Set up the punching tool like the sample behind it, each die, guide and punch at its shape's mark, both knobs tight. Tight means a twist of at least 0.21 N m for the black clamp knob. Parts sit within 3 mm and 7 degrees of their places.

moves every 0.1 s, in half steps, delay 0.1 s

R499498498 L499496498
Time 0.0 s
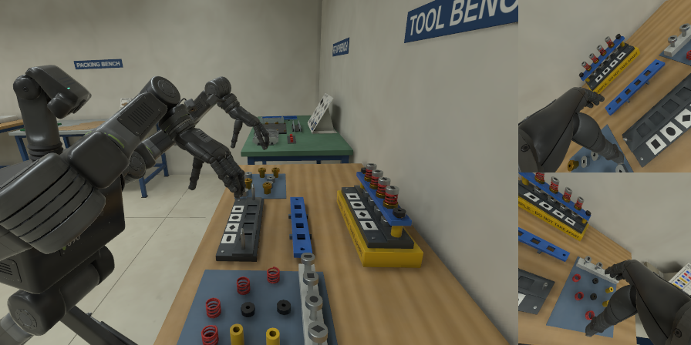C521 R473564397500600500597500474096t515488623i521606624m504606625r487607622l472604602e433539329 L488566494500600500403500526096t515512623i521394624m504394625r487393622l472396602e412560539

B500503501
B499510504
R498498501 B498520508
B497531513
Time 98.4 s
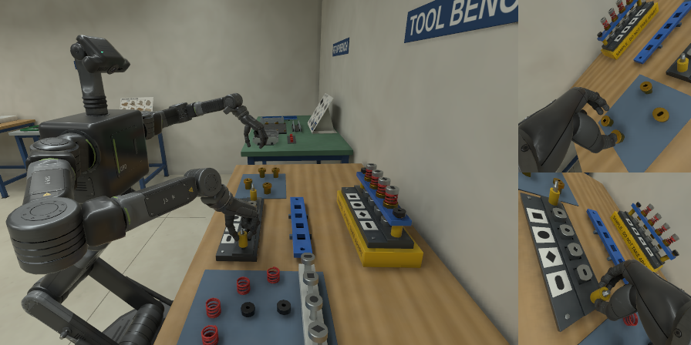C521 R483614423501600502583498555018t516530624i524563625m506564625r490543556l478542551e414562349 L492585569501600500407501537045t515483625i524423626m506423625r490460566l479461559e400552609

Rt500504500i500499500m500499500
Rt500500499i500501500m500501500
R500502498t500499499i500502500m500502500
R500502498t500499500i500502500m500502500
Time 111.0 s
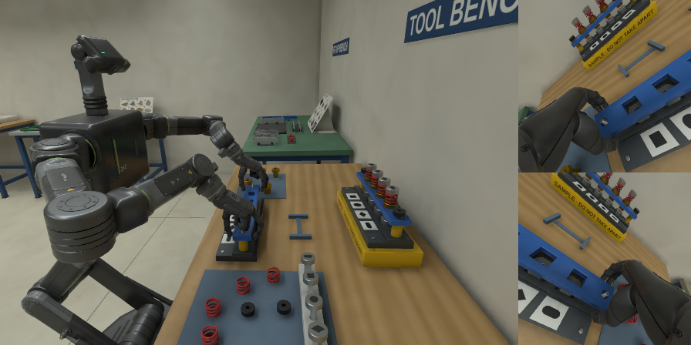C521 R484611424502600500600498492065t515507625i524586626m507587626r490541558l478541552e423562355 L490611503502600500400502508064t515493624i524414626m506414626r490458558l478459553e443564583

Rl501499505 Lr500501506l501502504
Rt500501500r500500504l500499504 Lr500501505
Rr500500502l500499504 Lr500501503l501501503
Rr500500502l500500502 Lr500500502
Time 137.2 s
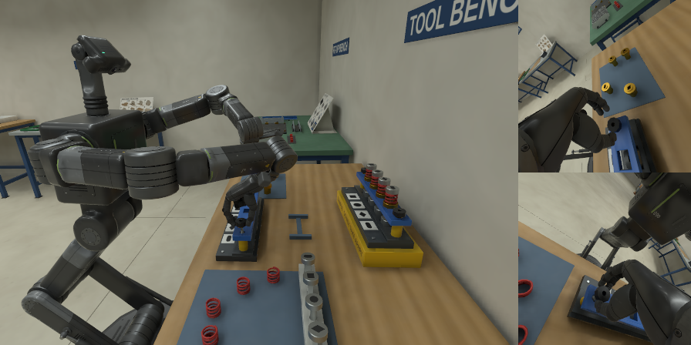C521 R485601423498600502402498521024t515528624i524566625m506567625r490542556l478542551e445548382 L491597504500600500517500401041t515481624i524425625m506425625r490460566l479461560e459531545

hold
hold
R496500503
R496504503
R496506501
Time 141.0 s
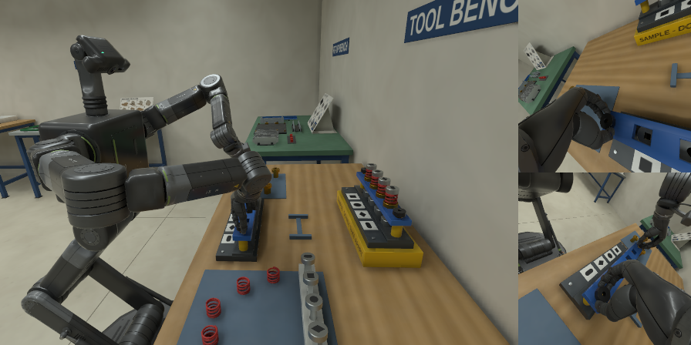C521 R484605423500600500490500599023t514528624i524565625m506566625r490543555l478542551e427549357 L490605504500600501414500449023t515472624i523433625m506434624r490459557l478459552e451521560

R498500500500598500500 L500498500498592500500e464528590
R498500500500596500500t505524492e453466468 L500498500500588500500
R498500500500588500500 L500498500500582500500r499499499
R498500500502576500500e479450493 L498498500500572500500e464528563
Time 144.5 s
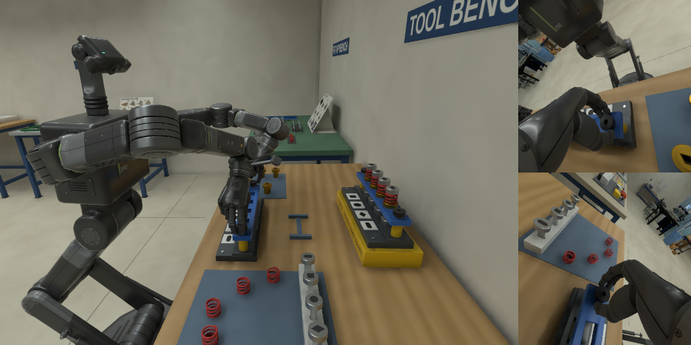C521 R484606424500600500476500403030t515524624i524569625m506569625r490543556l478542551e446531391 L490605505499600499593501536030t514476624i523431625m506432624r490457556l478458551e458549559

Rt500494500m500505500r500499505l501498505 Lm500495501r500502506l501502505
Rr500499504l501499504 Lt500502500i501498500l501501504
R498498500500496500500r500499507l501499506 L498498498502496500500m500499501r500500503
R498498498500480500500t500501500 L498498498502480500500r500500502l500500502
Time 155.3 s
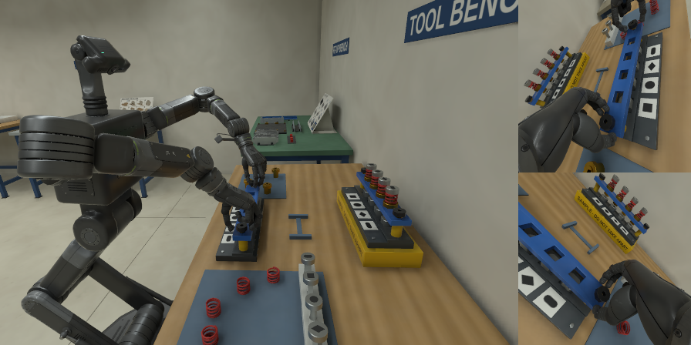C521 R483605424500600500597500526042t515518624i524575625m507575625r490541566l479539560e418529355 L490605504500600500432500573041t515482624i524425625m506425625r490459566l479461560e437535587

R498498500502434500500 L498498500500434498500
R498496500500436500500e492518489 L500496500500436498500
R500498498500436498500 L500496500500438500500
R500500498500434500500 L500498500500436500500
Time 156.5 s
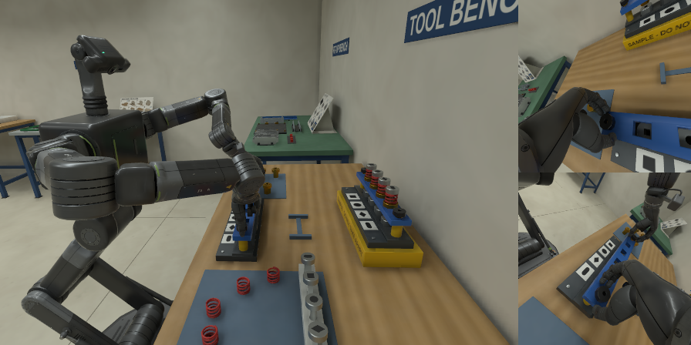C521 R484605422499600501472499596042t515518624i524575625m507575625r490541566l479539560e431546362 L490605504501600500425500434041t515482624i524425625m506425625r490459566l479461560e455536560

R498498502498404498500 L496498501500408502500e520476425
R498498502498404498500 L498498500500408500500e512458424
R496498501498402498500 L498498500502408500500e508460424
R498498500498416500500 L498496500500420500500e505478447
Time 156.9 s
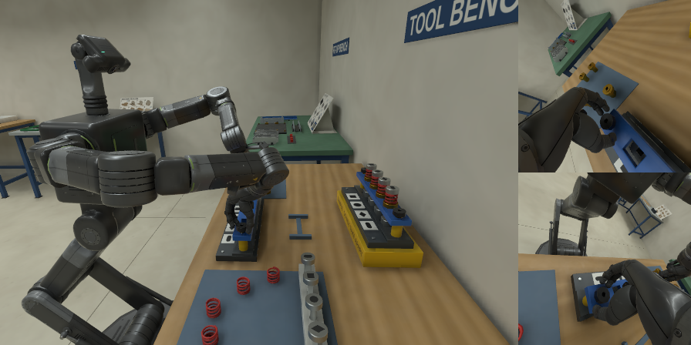C521 R484605423500600501419499558042t515518624i524575625m507575625r490541566l479539560e442547376 L490605504500600500478500402041t515482624i524425625m506425625r490459566l479461560e458530546

R498498500496434501500t500501500i499499500m500499500 L498496502500436500500t500498500i500502500m500501500e503486461
R498498500496460499500t500507500i499493500m500493500 L498498502500460500500t500493500i500507500m500507500
R498496500498482498500t500512500i500489500m500489500 Lt500488500i500512500m500512500
Rt500503500i500498500m500498500 Lt500498500i500501500m500501500
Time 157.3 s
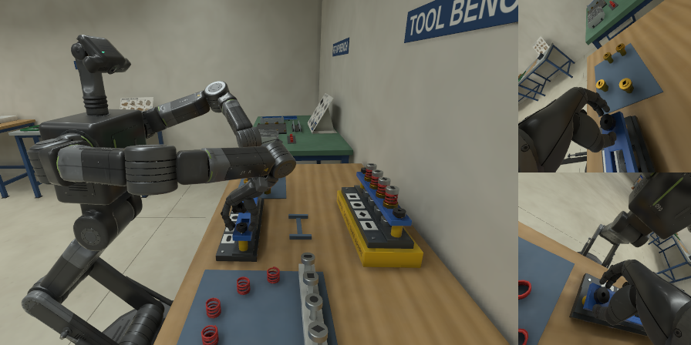C521 R484605423500600500402499522033t515522624i523571625m507571625r490541566l479539560e445546382 L490605504500600501517501401032t515477624i524430625m506429625r490459566l479461560e459528541

Rt500507498i500499499m500499499r500500499l500500499 Lt501491498i499503499m500502499r500500499l500500498
Rt501516495i499496498m499496497r500500497l501500497 Lt502482495i499507497m500506497r500500497
Rt502524492i499490497m499491496 Lt502476492i499511497m499510496l501500497
Ri499492498r500500497l501501497 Lr500500497
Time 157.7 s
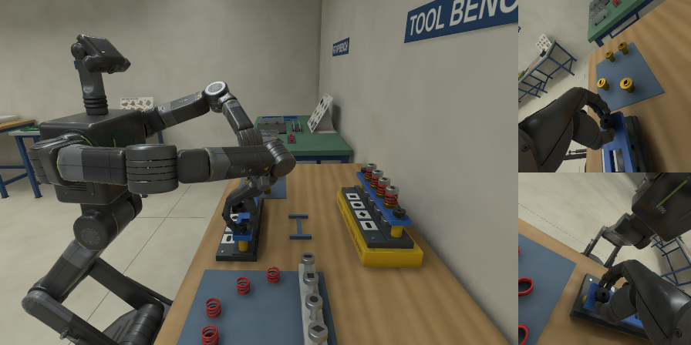C521 R485605423500600500402500521025t515527623i523567624m506567623r490541564l479539558e445546382 L490605504500600501517501401025t515473624i524433625m506433624r490459564l479461558e459528541

Rt503523493i499491498m500491498r500500497 Lt502476492i498512497m500510497r500500497l501499497
Rt503522493r500500497l500500498 Lr500500497
Rr500500497l500500498 Lr500500497l500500498
Rt503523493l500500498 Lr500499497l500500498
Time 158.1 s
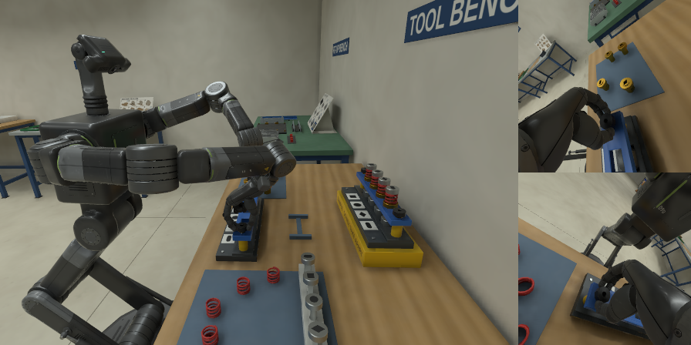C521 R485605423500600500402500521024t514527624i524565624m506566624r490541560l479540555e445546382 L490605504500600501517501401024t515473624i523433625m506434624r490460560l479460555e459528541

Rr500501497l500501498
Lr500499498l500499498
R496498503500508500500 L499498504500508500500
R496498503500526500500r499501499l500501498 L499498504500526500500e496490503
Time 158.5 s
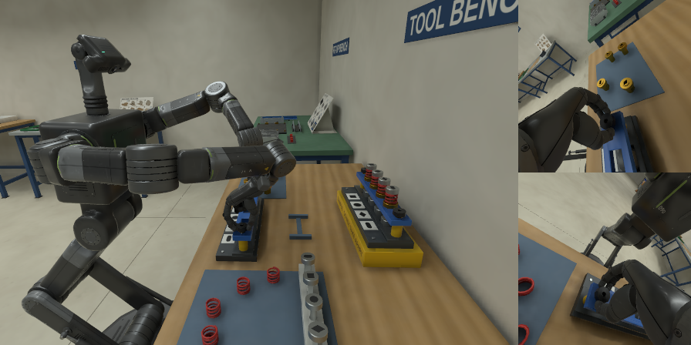C521 R485605423500600500402500522024t514527624i524565624m506566624r490541557l479541552e445546382 L490605504500600501516501401024t515473624i523434625m507434624r490459557l479459552e459528541

R496498503500550500500 L499498504500548500500r499499499l500499499
R496498501500574500500e473504451 L496498503500570500500
R496498501500590500500 L498498502500586500500
R496498503500598500500 L498498502500594500500
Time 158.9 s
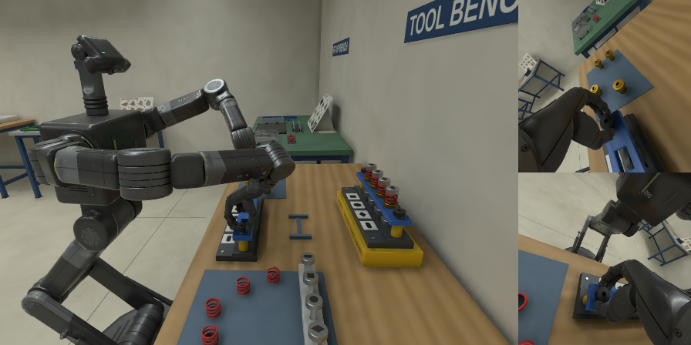C521 R484605423500600500417500555023t514527624i524566624m506566624r490542556l478542551e440547374 L490605504500600501481501402024t515473624i523433625m507434624r490458556l478458551e457524545

R496500503500600500500e446496427 L498498502500594500500e479478553
R498500502500600500500 L498498502498594500500
R498498502500600500500 L498498502498592500500e471486566
R498498502502598500500e435484440 L498498502500592500500
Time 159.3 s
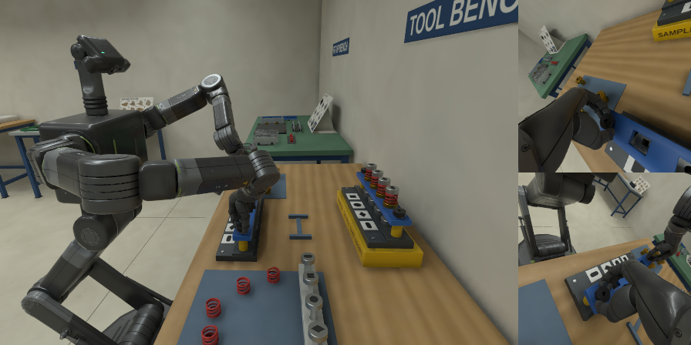C521 R484605423500600500468500595023t515528624i524566624m506566624r490542556l478542551e429545360 L490605504500600500426500433024t515472624i523433625m506434625r490458556l478458551e452521557

R498498500502598498500 L498498500500592500500e468522591
R498498500500596498500 L500498502500590500500
R498500502500592500500 L498500502498586500500
R500500502500580500500e473442494 L498498500498576498500e463534572
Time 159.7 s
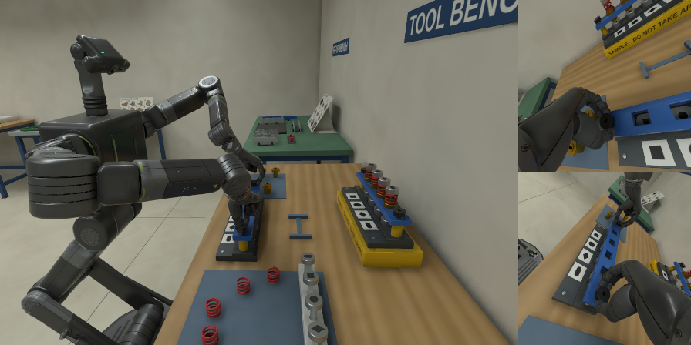C521 R483605423500600500534500594023t515528624i524566625m506567624r490542556l478542551e419539352 L490605504500600501401500489024t515472624i523433625m506434625r490458556l478458551e445525573

R500500500502570500500 L498498500498568498500
R498500500500564500500 L498498500500562500500
R498500500500562500500e497466508 L498498500500560500500
R498500500500562500500e502500502 L498500498500558500500
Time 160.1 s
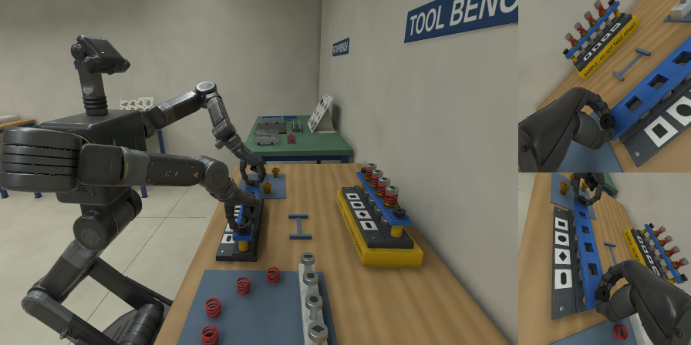C521 R483605423500600500573500568023t515528624i524566625m506567624r490542556l478542551e416529353 L490605504500600500406500535024t515472624i523433625m506434625r490458556l478458551e439529583

R498500500500562500500e505526495 L498500498500558500500
R500500500500564500500e514540498 L498500498500560502500
R500500500500566500500 L498498500500562502500e493510511
R500498498500570500500 L498498498500566500500e498538516
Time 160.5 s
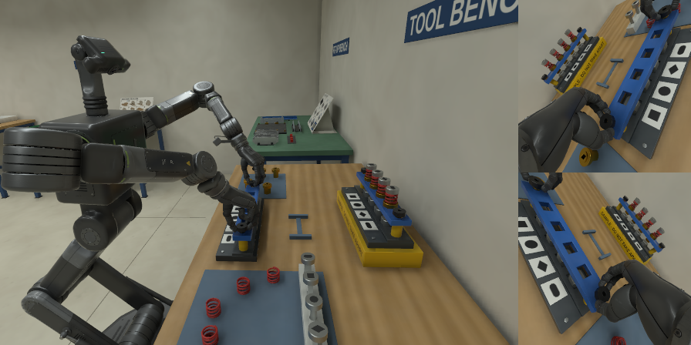C521 R483605424500600501595499532023t515528624i524566625m506567624r490542556l478542551e418534353 L490605504500600500427500568024t514472624i523433625m506434625r490458556l478458551e437529585

R500498498500572500500 L498500498500568498500e505574520
R500500500498574500500 L498500498500570500500
R500500498498580502500 L498500498500576500500e518570498
R500500498500588502500t502518494r500501499 L498500498500586500500
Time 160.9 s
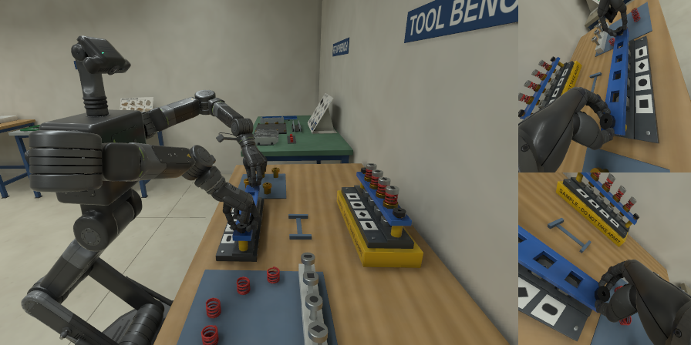C521 R483605424501600500599499484023t515528624i524566625m506567624r490542556l478542551e427533360 L490605505500600500465500594024t515472624i523433625m506434625r490458556l478458551e439542587

R500500498500594500500t503521493i498490497m500490496 L496500499500592500500
R498500498500598500500t502521493e560498575 L496500499500596500500e546524449
R498498498500598502500e555494579 L496500499502594500500
R497500496500598502500 L496500499502594500500
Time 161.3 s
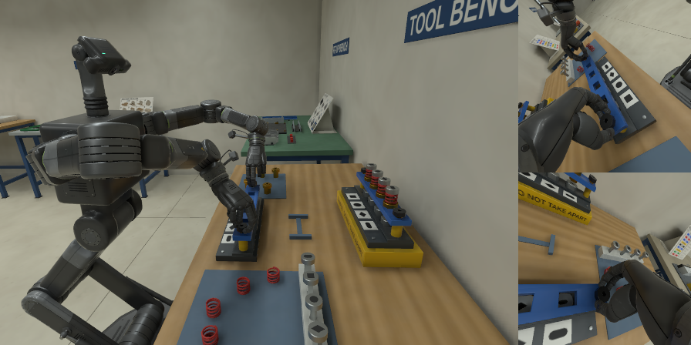C521 R484605424501600501569500428023t515528624i524566624m506566624r490543556l478542551e438533374 L490605505501600499526501596024t515472624i523433625m506434625r490458556l478458551e447548579

R497500496498598502500e542504569 L496500499502592500500t503480494i499510497m499508497r500499499
R496500497498598502500e533490568 L496500499502594502500t503478493i499511497m499509497
R496500499500588502500e525478565 L496500499502584500500t504476492i499512496m500510496
R496500497500572500500e515482548 L494500501502568500500m500509496e527492442
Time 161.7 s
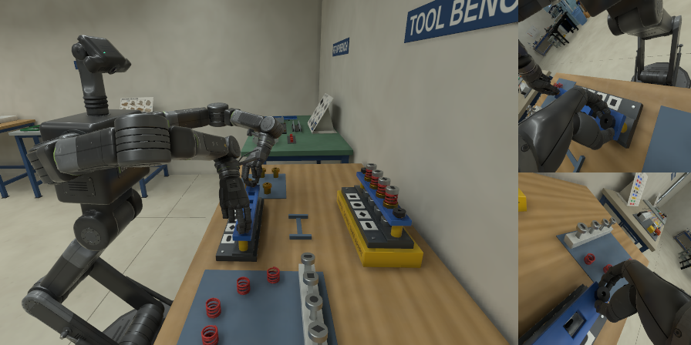C521 R484605424501600499511499401023t515528624i524566624m506566624r490543556l478542551e445531387 L490605505500600499578501562024t515473624i523433625m506434624r490457556l478458551e455550565

R496500499500548500500t501511497i499495499m500495499e508488529 L494500501504546499500t501488497i499506499m500504499
R496498499500524500500t500501500i500500501m500500501 L496498501504524499500t499500500i500499500m500499500
Rt500499500i500501500m500501500 Lt500501500i500499500
R496500499t500499500i500502500m500502500 Li500498500m500498500
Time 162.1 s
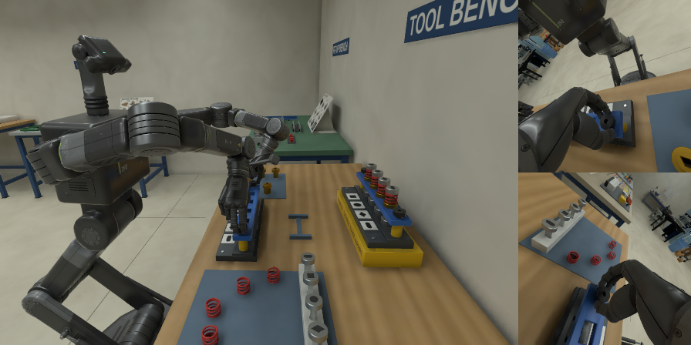C521 R484605424501600499482499402026t515526624i524567625m506567625r490543556l478542551e446529391 L490605504500600499592501539026t515475624i523433625m506434624r490457556l478458551e457548559

Rt500499499i500502499m500502499 Lt500501499i500497500m500497500
Rt500498500i500503500m500503500 Lt500501499i500497500m500497500
Rt500493500i500506500m500506500r500499504l500499503 Lt500507500i500494500m500493500r500502504l501502502
Ri500505501m500505501 L498498500m500494501r500501504l501503503
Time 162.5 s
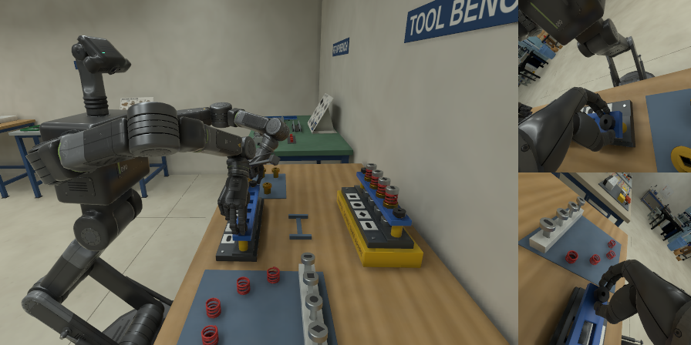C521 R484606424500600499482499402031t515524624i524570625m506570624r490543556l478542551e446530391 L490605505500600500592500539032t515477624i523429625m506430624r490457556l478458551e457548559

Rm500504501r500497504l501498506 Lt500504501r500501507l500502505
Rr500499505l500499503 Lr500501505
R498498500500490500500i500501500r500499505l500500503 L498498500500490500500r500501505
R498498500500470500500t500500501r500500504l500500502 L498498500500472500500l501500502
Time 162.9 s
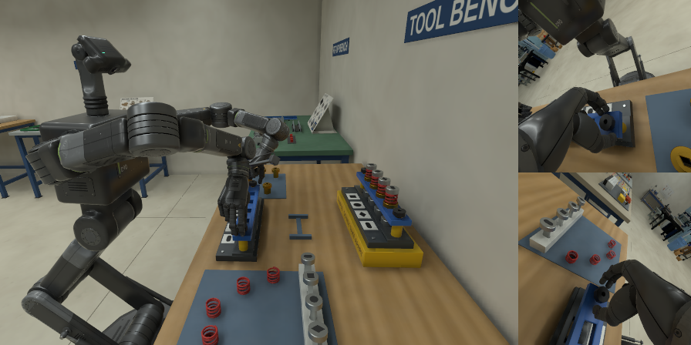C521 R484606424500600499482499402042t515518624i524574625m506575625r490540563l478540556e446529390 L490605505500600500592500539042t515482625i523425625m506425625r490459563l478461556e457548560

R498498498500444500500 L498498500500448500500r500500502
R498498498500422500500l501500501e480478468 L496498501500426500500l501500502e472498560
R496498499500410500500r500500501l501500501 L496498501500412500500l500500502
R496496501500404500500 L498498500500406498500e457488572
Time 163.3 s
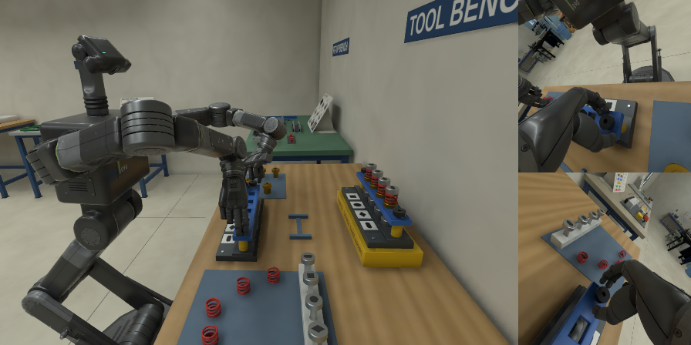C521 R484606424500600500523499403042t515518625i524575625m506575625r490540565l479540558e442526385 L490606505500600500571500571042t515482625i523425625m506425625r490460566l479461558e452548571

R498496500500404500500l500499501 L500496498500406498500
R498498498500404500500e455488433 L498496498498408498500
R498498498502406500500 L498498498498408498500
R498498498502404500500 L498498500498408500500e456470546
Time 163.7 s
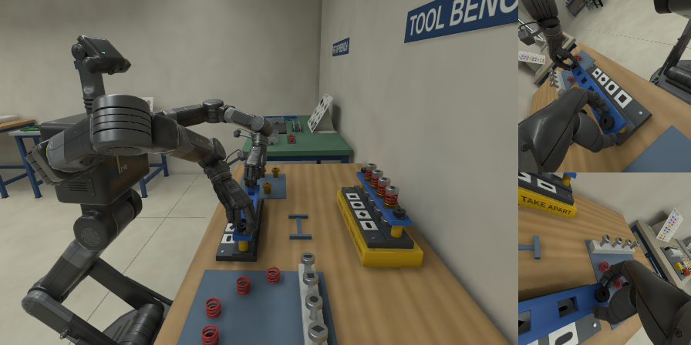C521 R483606424500600499578500438042t515518625i524575625m506575625r490540566l478539559e433524372 L490605505500600500514500599042t515482625i523425625m506425625r490460566l478461560e443545583

R498498498500408500500e444522425 L498498498498412500500
R498498498500418498500e446534431 L498496498500420500500e478442513
R500498498502424500500 L498496498500426498500
R500500498502430500500 L498496498500432500500e490468501
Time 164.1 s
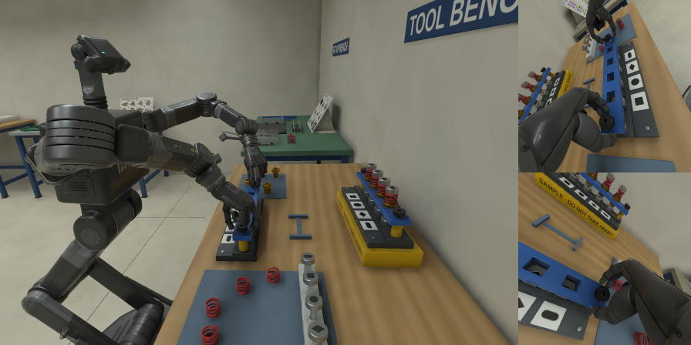C521 R483605424500600500600500494042t515518625i524575625m506575625r490540566l478539559e423529359 L490606504500600500457500590042t515482625i523425625m506425625r490460566l478461560e437535587

R500498498502430500500 L496498499500432500500e497502504
R498498500500430500500 L498500502500432500500e503530506
R498496500500434500500 L500498502500434498500e508534501
R498500498500436500500 L500498502500436498500
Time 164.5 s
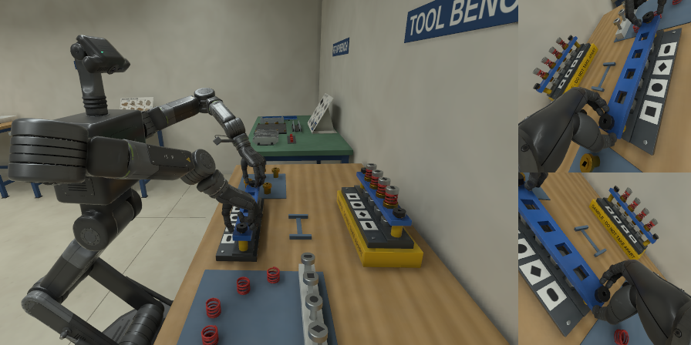C521 R483606424500600500591500541042t515518625i524575625m506575625r490540566l478539559e417529354 L490606504500600500422500562042t515482625i523425625m506425625r490460566l478461560e437538588

R500498498502436500500e492530485 L500496498500436498500
R500498498500434500500e498552482 L498496498500436500500
R498498498500432500500 L498498498500434500500
R498498500500426498500 L498498498500430500500
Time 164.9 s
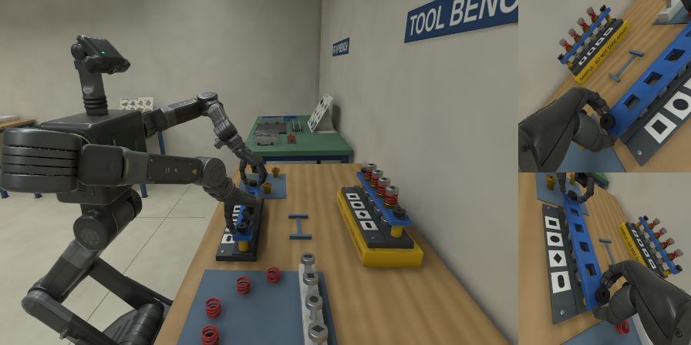C521 R483606423499600500565500576042t515518625i524575625m506575625r490540566l478539559e417536352 L490605504500600500403500523042t515482625i523425625m506425625r490460566l478461560e442539583

R498498500502418498500 L500498500500424500500
R498498502502410500500 L500498500500416500500
R498498502500404500500e551530536 L498500500500410500500e546494423
R498498502500402500500 L496498501500406500500e545490415
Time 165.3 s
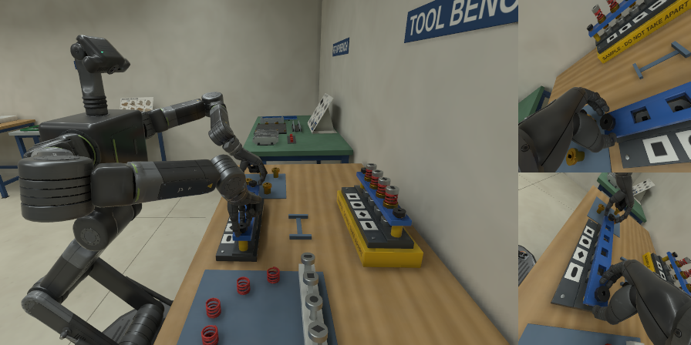C521 R484605423500600501515500599042t515518625i524575625m506575625r490540566l478539559e424545355 L490605504501600500405501470042t515482625i523425625m506425625r490460566l478461560e451539571

R498498502500402500500 L496498501500406502500
R496498503500402500500 L498498500500408502500e532496425
R496498503500402500500 L496500501500408502500e526472420
R498496500498404498500 L498498500502408500500e515446417
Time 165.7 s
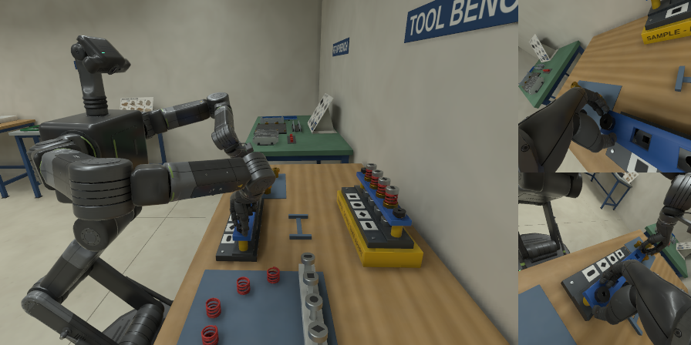C521 R484606423500600501450499587042t515518625i524575625m506575625r490540566l478539559e436548367 L490606504500600500441500419042t515482625i523425625m506425625r490460566l478461560e457537556

R498498500498404498500 L498496500500406500500e510450422
R498500500498408498500 L498498500500412500500e505462433
R498498500498422500500 L498496502500428500500
R498498500496442501500t500505500i500496500m500496500 L498496502500446500500t500495500i500503500m500504500e502492471
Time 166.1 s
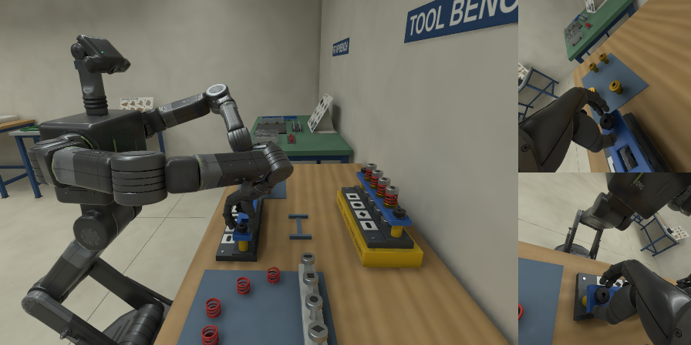C521 R484606423499600502408499540042t515518625i524575625m506575625r490540566l478539559e444548380 L490606504500600500499500400042t515482625i523425625m506425625r490460566l478461560e459529543

R498498500496470499500t500510500i500490500m500491500 Lt500490500i500509500m500510500
R500498500498490498500t500506499i500494500m500494500 L498498500500490500500t500488500i500511500m500511500
Rt500509498i499496499m500496499r500500499l501500499 Lt501495499i500501500m500502499
Rt501517495i499495498m500495497r500500497l501501498 Lt501488497i500502499m500503498r500500498l501500498
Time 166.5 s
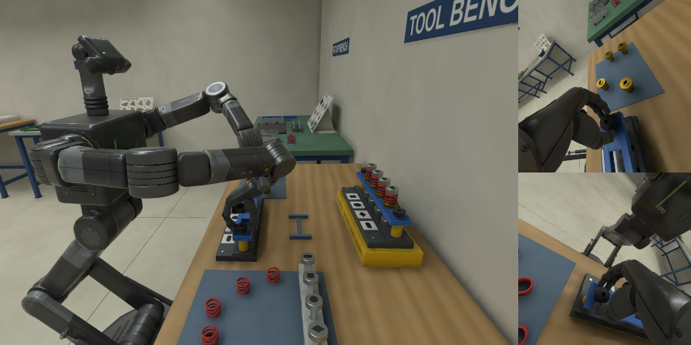C521 R485605423499600500402499521028t515524625i524568625m506568625r490540566l478539559e445548382 L490605504500600501517500401026t515475625i524433625m506434626r490460566l478461560e459529541

Rt502521494i499492498m500492497l501500497 Lt502480493i499507497m500507496r500500497
Rt502522493i499492498m500492497r500500497l501500497 Lt502477492i499510497m500510496r500500497l501500497
Rt502522493i499492498m500491497r500500497 Lt502476492i499512497m500512496r500500497
Rr500500497l500500498 Lr500500497l501500497
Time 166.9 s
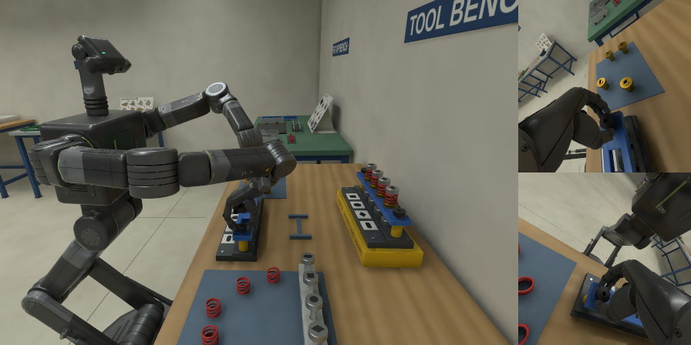C521 R485606423499600500402499521024t515528624i523566625m506567624r490540563l479539556e445548382 L490605504500600500517500401024t515472624i524433625m506433624r490460563l479461557e459529541

Rt502524492i499490497m499489496r500500497l500500498 Lt503478493i498511497r500500497
Rr500500497l500500498 Lt502484496i498507499m500507498r500500497l500500498
Rr500501497l500501498 L498498502500502500500i499507498r500499497l500500498
R496498503500514500500 L498498502500514500500t502483495l500499498
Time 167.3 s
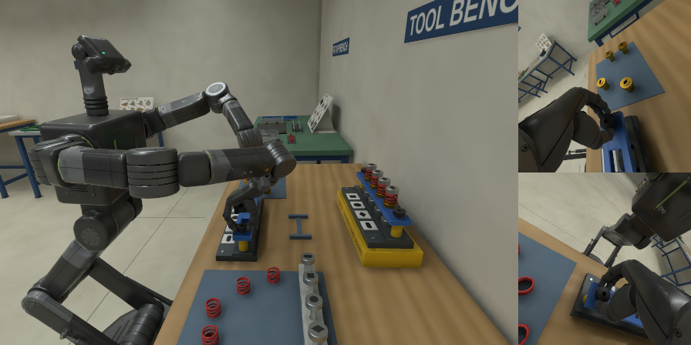C521 R485606423500600500402499521023t515527624i524565624m506566624r490540559l479539553e445548382 L490605504500600501517501401024t515473624i523433625m506434625r490460559l479461554e459529541

R496498503500536500500e489498481 L498498502500534500500r500499498
R496498503500560500500m500490497r500501499l500501499 L498498502500558500500
R496498503500580500500 L500498502500576500500r499499499l500499499e487476526
R496498503500592500500e459498435 L500498502500588500500
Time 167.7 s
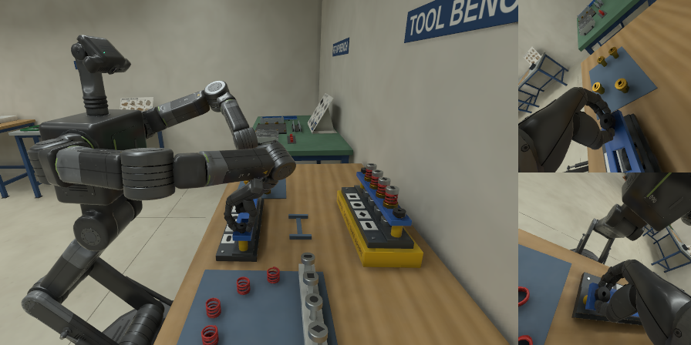C521 R484606423500600500412500547023t515527624i524565624m506567624r490541557l478541552e442548376 L490605504500600501489501401024t515473624i524433625m507434625r490459557l479460552e457526544

R496498503500596500500r499501499l500501499 L500498502500592500500r500499499l500499499
R496498503500596500500 L500498502498590500500t503480494i498509498m499509497r500499499
R498498502502598500500e438494430 L500498502498590500500t503477493i498510497m499510496e474484564
R498498502502598500500 L500498500498592498500t503476492i499511497
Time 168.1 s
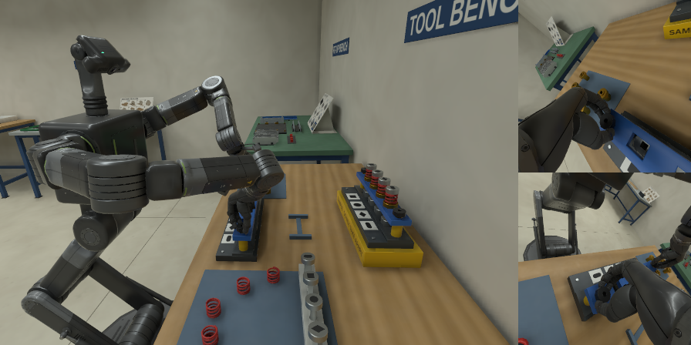C521 R484606423499600500458500591023t514528624i524565624m506567625r490542556l478542551e431547362 L490605504499600501433500426024t515473624i523433625m506435625r490458556l478459551e453522555

R498498502500596498500 L498498500500592498500i499511497
R498498500500598498500e441474453 L498498500500592500500t502480494i499509498m500507497r500499499e466522589
R498498500500596498500 L498498500500592500500t501484495i499507498
R500498500502586500500e461452481 L498498500498582500500i499508498m500507498
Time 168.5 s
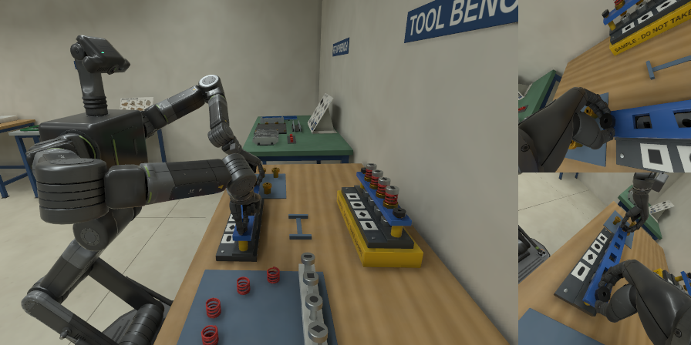C521 R483606423500600500523500597023t515528624i524565624m506567625r490542556l478542551e420542353 L490605504500600501402500479024t515472624i523433625m505434625r490457556l478459551e446525571

R500498500502576500500 L498498498498574500500e463536572
R500498500500570500500 L498498498500566500500
R498500500500566500500e493462505 L498498498500564498500t501483495i499509498m501508497
R498500498500564500500e498496500 L498498498500562500500
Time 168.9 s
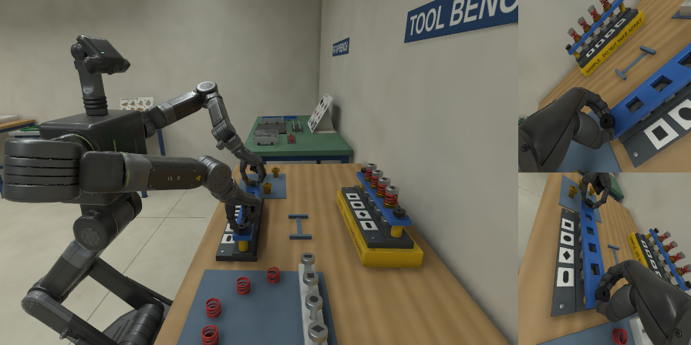C521 R483606423500600500568500573023t515528624i524565624m506567625r490542556l478542551e416532352 L490605504500600501404500529024t515472624i523433625m505434625r490457556l478459551e440530582

R498500498500564500500e501524494 L498500498500562500500t501484496i499508498m500507497
R500500498500566500500e510538497 L498500498500562502500t501483495i499509497m500508497
R500498498500568500500 L496500499500562500500t501484496i499508498m500507498
R500498498500568500500 L498498498500562500500t502481494i499509497m500508497e496528515
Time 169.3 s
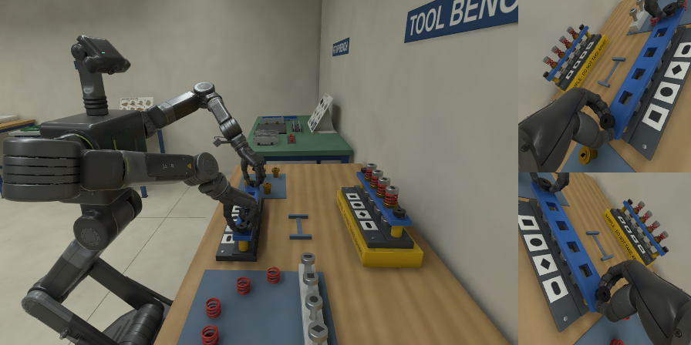C521 R483606424500600500593500537023t515528624i524565624m506567625r490542556l478542551e418537352 L490606504500600501425500566024t514473624i523433625m506434625r490457556l478459551e437529585

R500498498500568500500t504523492m500489495r500501499 L498498498498564500500t502478493i499510497m500509496e501562520
R498500498500570500500 L496498499498568500500t503476492i499511497m500510496
R498500498500574500500 L496498499500574500500t503479494i499510498m500508497e511584507
R498500498500582500500 L496498499502580500500t502484495i499508498m500507498
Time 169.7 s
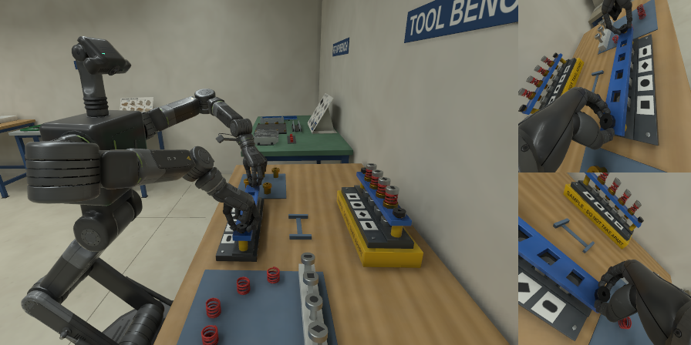C521 R483606424500600500600500491023t516528624i524565624m506567624r490543556l478542551e425537358 L490606504500600500461501592023t514472624i523433625m506434625r490457556l478459551e438542588

R498500498500590500500 L496500499500588500500t502482495
R498500498500596500500 L496500499500594500500t502481494i499509497m500508497
R498500498500596500500e558498573 L496500499500592500500t502483495m500507497
R498500498500596502500 L496500499502592500500t502481494i499510497m500509496
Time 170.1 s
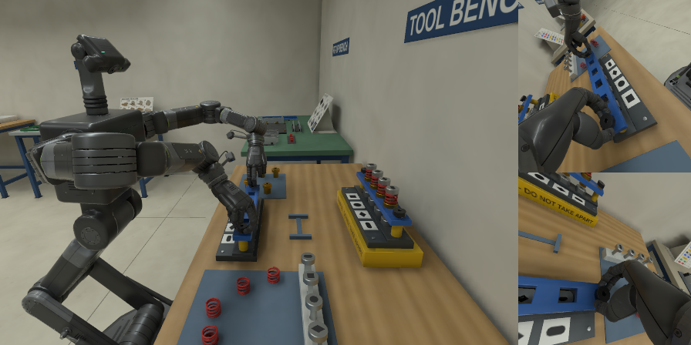C521 R484606424501600501576500435023t517528624i524565624m506567624r490543556l478542551e437537371 L490606505500600499519501598024t515472624i523433625m506434625r490457556l478459551e445550580

R496500499498596502500e544494571 L496500499502592500500t502478493i499511497m500510496e549508429
R496500499498594502500 L496500499502592500500t503476492
R496500499498590500500t501523492m500490496e525462569 L496498501502588500500
R496500499500576500500e518462558 L494500501502574500500e534492435
